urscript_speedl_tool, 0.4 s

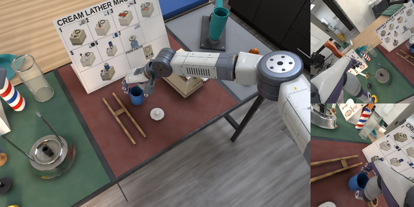R -72 746 528, 0 100 0, -94 0 33, 48, tips 15 14 124, 24 77 125, 6 77 125, -10 40 66, -21 39 59. L -310 385 202, 0 100 0, 54 0 -84, 96, tips 15 12 123, 21 -106 124, 4 -106 125, -13 -107 122, -28 -104 102. Camera 794, 0 84 54, 100 0 0

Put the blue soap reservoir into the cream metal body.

speedl(in_tool([0.000, 0.000, 0.000, 0.00, 0.00, 0.00]), a=5) # right
rq_move(177) # right
set_thumb([0.007, 0.096, -0.025]) # right
set_index([-0.003, -0.050, -0.008]) # right
set_middle([0.000, -0.034, -0.012]) # right
set_ring([0.000, 0.000, -0.006]) # right
set_little([0.000, 0.000, -0.005]) # right
speedl(in_tool([0.000, 0.000, 0.000, 0.00, 0.00, 0.00]), a=5) # left
rq_move(0) # left
set_thumb([0.000, 0.000, 0.000]) # left
set_index([0.000, 0.000, 0.000]) # left
set_middle([0.000, 0.000, 0.000]) # left
set_ring([0.000, 0.000, 0.000]) # left
set_little([0.000, 0.000, 0.000]) # left
